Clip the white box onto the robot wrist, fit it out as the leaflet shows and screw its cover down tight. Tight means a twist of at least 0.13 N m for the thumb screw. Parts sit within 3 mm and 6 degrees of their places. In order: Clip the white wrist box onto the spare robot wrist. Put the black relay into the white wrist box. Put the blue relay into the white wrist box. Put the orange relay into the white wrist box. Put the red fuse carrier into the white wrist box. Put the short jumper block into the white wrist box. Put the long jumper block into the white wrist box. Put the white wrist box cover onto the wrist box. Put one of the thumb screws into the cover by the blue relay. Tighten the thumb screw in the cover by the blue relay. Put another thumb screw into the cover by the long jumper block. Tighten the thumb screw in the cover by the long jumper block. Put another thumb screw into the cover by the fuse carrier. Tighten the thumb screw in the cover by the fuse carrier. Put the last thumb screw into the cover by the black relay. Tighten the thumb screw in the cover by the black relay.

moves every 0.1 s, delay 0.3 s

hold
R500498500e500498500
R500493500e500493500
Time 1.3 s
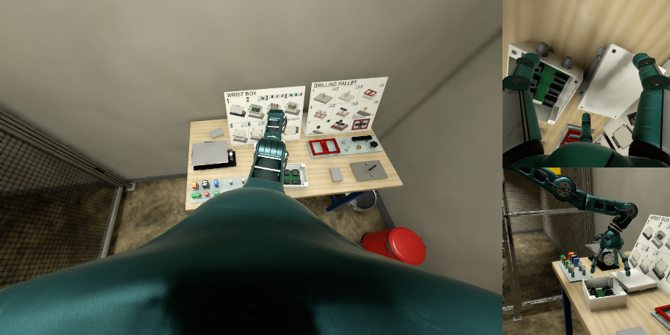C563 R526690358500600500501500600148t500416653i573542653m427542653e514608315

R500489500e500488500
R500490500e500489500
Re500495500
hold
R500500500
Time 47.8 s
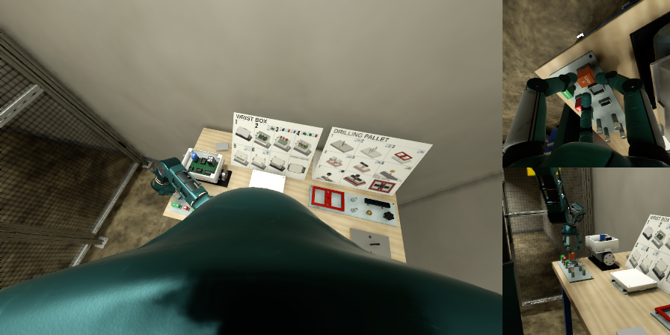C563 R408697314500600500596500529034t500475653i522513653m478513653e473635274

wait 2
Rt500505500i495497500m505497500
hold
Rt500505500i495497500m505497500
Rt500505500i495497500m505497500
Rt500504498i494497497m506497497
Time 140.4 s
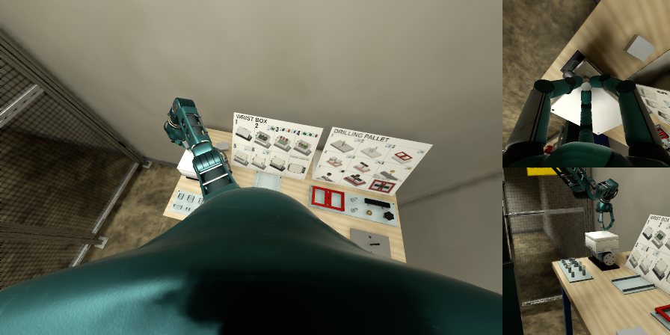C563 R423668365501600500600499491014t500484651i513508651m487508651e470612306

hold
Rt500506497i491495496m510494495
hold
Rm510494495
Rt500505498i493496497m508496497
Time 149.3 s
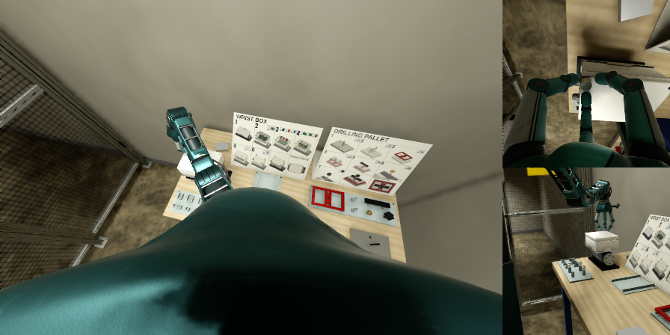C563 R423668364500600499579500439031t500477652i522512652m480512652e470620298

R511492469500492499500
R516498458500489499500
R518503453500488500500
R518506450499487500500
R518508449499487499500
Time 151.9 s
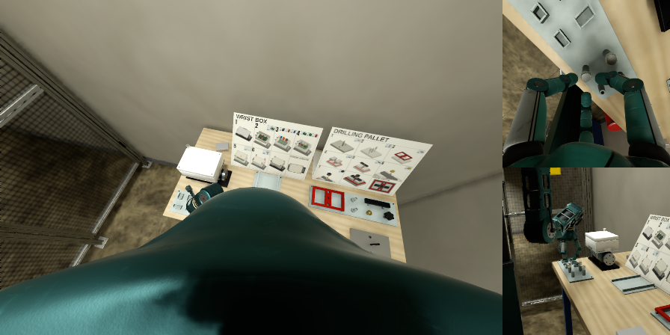C563 R450693290500600500599500515032t500476652i522513652m479512653e506645240

R499510501
hold
R500500500
hold
Rt500502500i498499500m503498500
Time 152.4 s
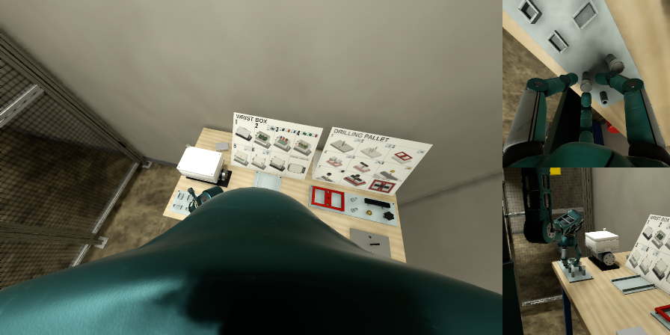C563 R450701290501600500599499515032t500476652i522513652m479512653e506645240

Rt500508500i493496500m505497500
Rt500510500i491495500
Rt500504500i496498500m505497500
Rt500503500i496498500m505497500
Rt500504498i495497497m507496497
Rt500509496i489494494m511494493
Rt500509495i488493493m512493492
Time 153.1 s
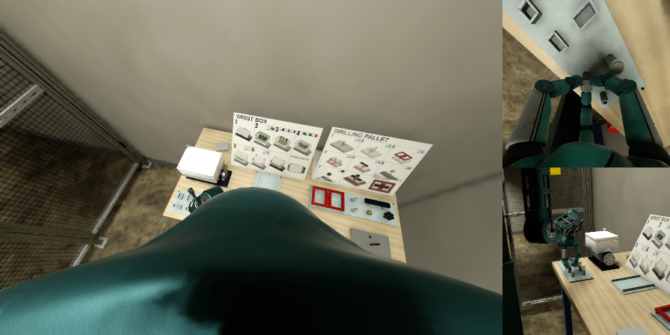C563 R450701290500600500599499515018t500484652i515509652m484509653e506645239

R500498500i489494494
R500487500t500508496m511494494
R500475501
R498470508
R496472516t500509496i489493494m511493494
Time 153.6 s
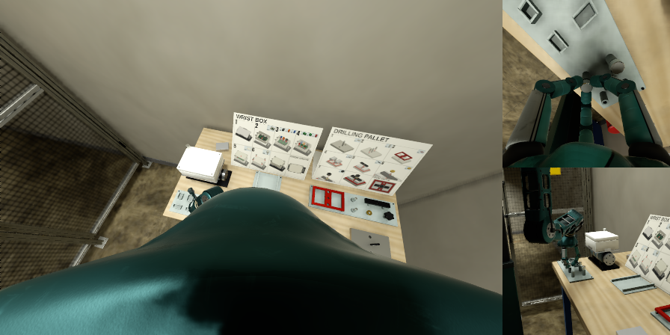C563 R450701290500600500599499515015t500485651i514508651m486508652e506645239

R495477521
R495483521t500508496i490494494m510494494
R497491514
hold
hold
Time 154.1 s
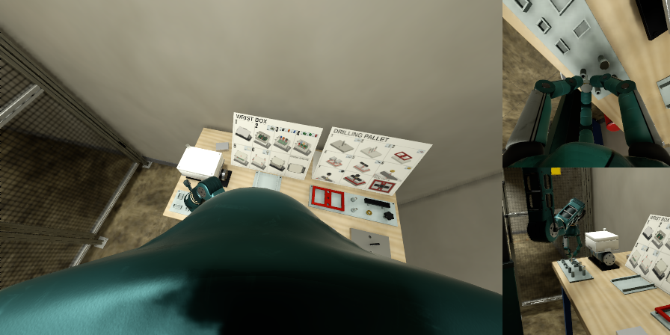C563 R449688296500600500599500516015t500485651i514508651m486508652e502645245

hold
hold
B499500500
B492500504
B480500510
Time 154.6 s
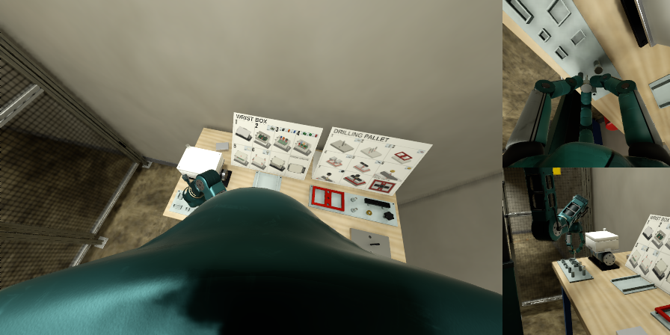C563 R448685299500600500599499515015t500485651i514508651m486508651e500645248

B465499517
B452499523
B442499527
B437498530
B437498532
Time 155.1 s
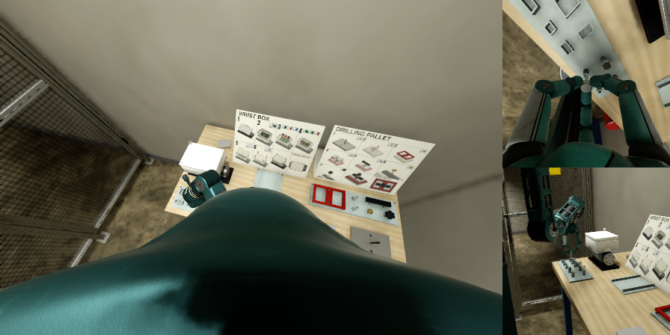C563 R448686298500600499599500515015t500485651i514508651m486508651e500645245

R500500501 B440498529
B447499524
B457499520
B470499514
B485500507
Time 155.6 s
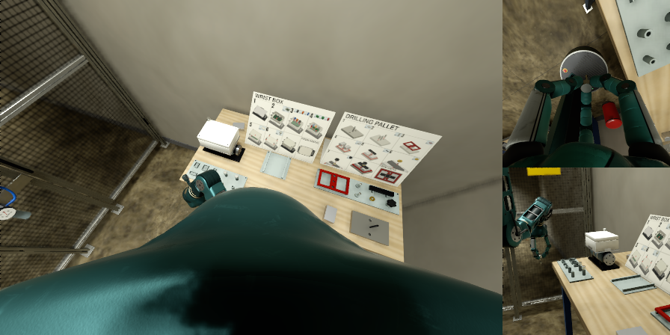C563 R448685299501600500599499515015t500485651i514508651m486508651e500645249

R501501504
hold
hold
hold
hold
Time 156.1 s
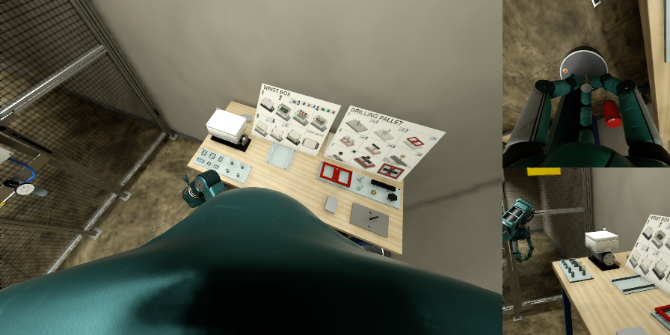C563 R448685300501600501599499515015t500485651i514508651m486508651e500645250

R504495508
R508492523m510494495
R513488539
R516486548
R518483551
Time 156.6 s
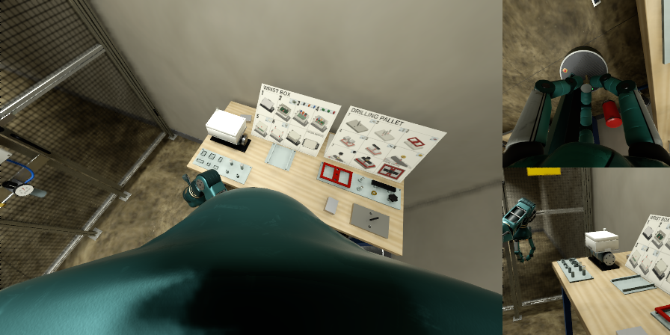C563 R449685301501600500599499516015t500485651i514508651m486508651e500645250

R518482550
R518482549
R518483550
R517483550
R517483551
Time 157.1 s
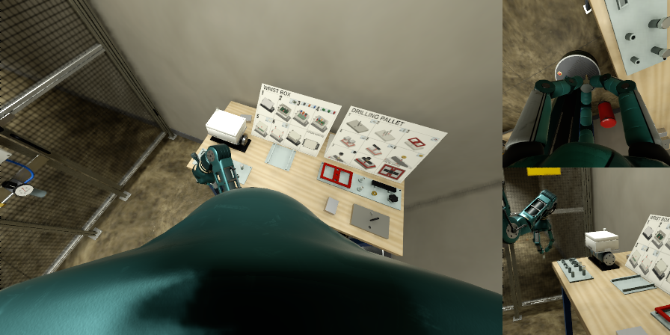C563 R456677323500600500599500515015t500485651i514508651m486508652e494642267

R518483550t500509496i489494495m510493495
R519482550
R518482549t500511495i487493493m512492494
R517482550t500512494i485492491m514491492
R518483550t500513494i484491491m515491492
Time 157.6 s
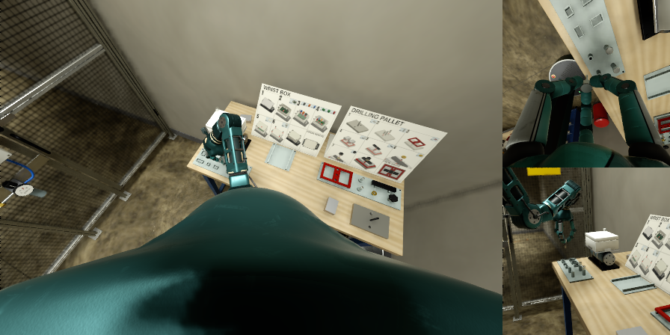C563 R465669349500600500599500515015t500485651i514508651m486508652e494632290

R518484550501499500500
R516487547504491501500i485492491
R512491540508481501500
R507496526512465499500
R502500513515452496500
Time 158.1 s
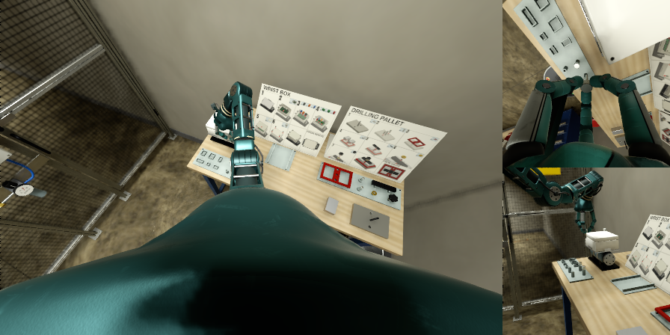C563 R475660375500600500599500516014t500486651i513508651m486508652e496613313

R498502510518445493500
R496502514519444490500t500511494i487493493m512492493
R497501515519445487500t500512494i485492492m514491492
R498501512516446484500t500513493i485492491m515491491
R499502505509447481500i484492491
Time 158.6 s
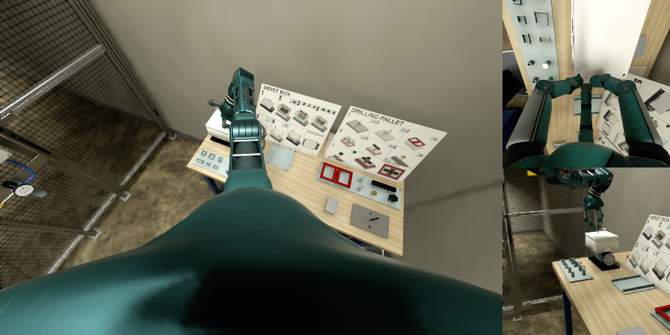C563 R478658389497598521569486571014t500486652i513508651m486508652e496595324

R499501498502447479500i484492491
R501500491496447479500
R502501486491447479500
R502500486489446481500
R501500488488445484500
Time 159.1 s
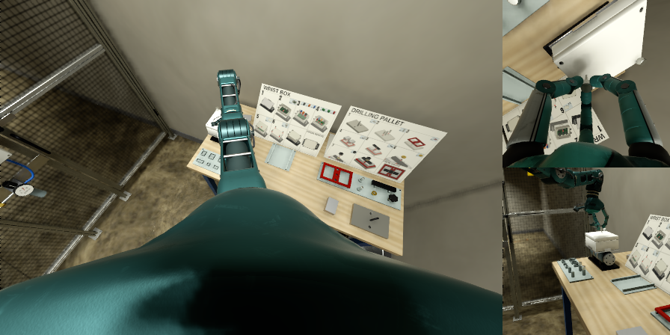C563 R477659394493592537476462589014t500486651i513508651m486508652e488595323

R501501491487444487500
R501502494487444489500
R500501497489444492500
R500502499491444495500
R500502500495443497500
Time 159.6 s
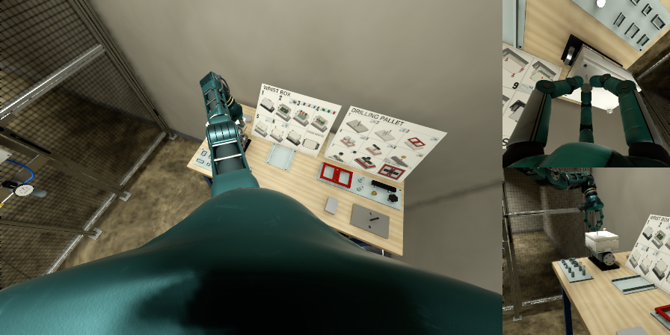C563 R478659387496599514405492529014t500486651i513508651m486508652e481596321

R501502500498444499500
R501501499500445500500
R501501499500448500500
R501501500501457500500
R501501500501468500500i484492491m514491492
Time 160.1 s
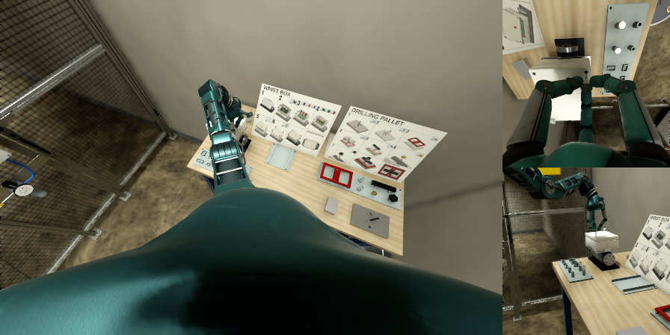C563 R478660386500600499424500435014t500486651i513508651m486508652e483611312

R501500500500482501500i484492491
Ri484492491
R500500500t500511494i487494493m512493493
Rt500509496i489495495m509494496
Ri489495494m509494495
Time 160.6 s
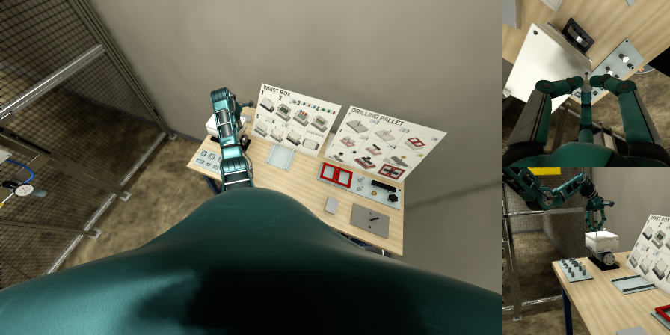C563 R478660386500600500481500402014t500486651i513508651m486508652e488619306

Ri489495494
Rt500509495i489495494
Ri489496495
Ri489496495
R500501500i489496495
